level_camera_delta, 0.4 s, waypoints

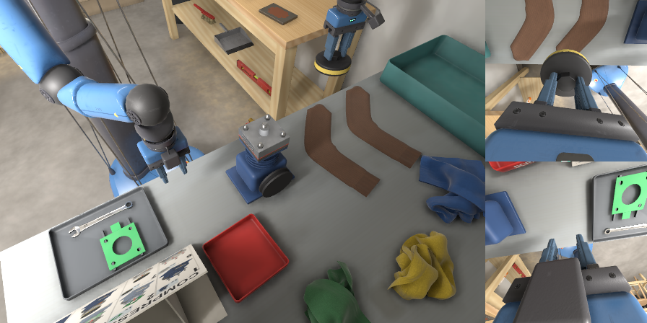R -170 578 369, 0 100 0, -84 0 -54, 40. L 268 482 716, 0 100 0, -93 0 -37, 36. Base. Camera 1589, 0 82 57, 100 0 0

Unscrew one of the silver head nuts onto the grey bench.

R515484507499521497500 L499500499500500500464 B500500500
